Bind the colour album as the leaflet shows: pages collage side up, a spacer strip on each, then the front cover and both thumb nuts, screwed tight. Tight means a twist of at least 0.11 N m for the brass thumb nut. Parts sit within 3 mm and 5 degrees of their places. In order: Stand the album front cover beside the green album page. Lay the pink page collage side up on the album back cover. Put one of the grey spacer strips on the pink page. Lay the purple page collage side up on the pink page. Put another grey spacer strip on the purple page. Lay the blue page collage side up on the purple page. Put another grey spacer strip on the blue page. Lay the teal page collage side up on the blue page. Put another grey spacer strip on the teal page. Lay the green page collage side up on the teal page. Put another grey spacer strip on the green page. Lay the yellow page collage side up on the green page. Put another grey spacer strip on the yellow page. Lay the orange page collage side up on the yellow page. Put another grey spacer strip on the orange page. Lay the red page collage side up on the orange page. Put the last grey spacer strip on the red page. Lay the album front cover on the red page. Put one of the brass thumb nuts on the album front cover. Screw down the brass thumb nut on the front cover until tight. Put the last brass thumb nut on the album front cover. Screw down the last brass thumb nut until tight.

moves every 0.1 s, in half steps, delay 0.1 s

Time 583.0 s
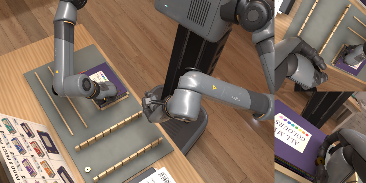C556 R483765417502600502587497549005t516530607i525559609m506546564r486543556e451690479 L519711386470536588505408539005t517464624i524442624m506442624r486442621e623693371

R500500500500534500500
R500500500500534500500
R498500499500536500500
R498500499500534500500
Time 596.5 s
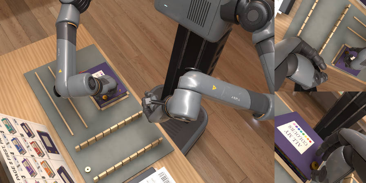C556 R481757418502600502566497575031t517523623i526571624m506571624r487540567e453692477 L519711386470536588505408539005t517464624i524442624m506442624r486442621e623693371

R503510499
R502510501
R499510502
hold
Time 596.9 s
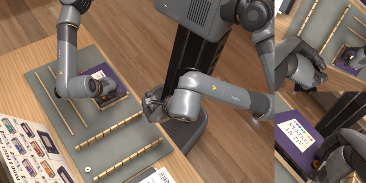C556 R482759417502600502566497575031t517523623i526571624m506571624r487540567e453693476 L519711386470536588505408539005t517464624i524442624m506442624r486442621e623693371

R500504500
hold
hold
hold
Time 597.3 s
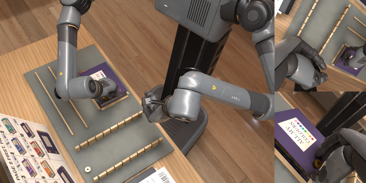C556 R482760417502600502566497575031t517523623i526571624m506571624r487540567e454693476 L519711386470536588505408539005t517464624i524442624m506442624r486442621e623693371

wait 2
R497502501
R497504501
hold
R499502502
hold
